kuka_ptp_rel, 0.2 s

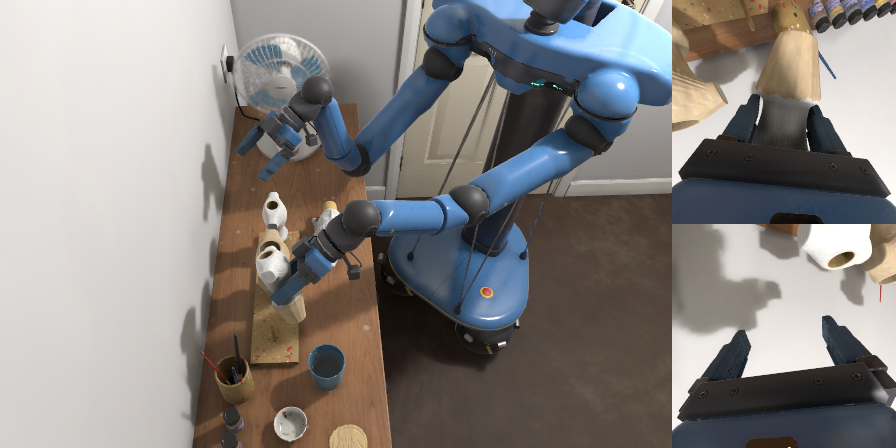R joints 10 52 112 -2 -107 0, 690 -328 271, 82 -18 -54, 21 98 0, 94. L joints -18 74 46 3 -64 -40, 875 -47 233, 78 -29 -56, 59 63 50, 61. Torso joints 428. Camera 1206 416 1141, -46 -42 -78, -68 73 0

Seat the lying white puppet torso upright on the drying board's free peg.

L: PTP_REL {A1 0.36, A2 -0.43, A3 -2.54, A4 2.60, A5 6.97, A6 9.75}
L: GRIP(51.2)
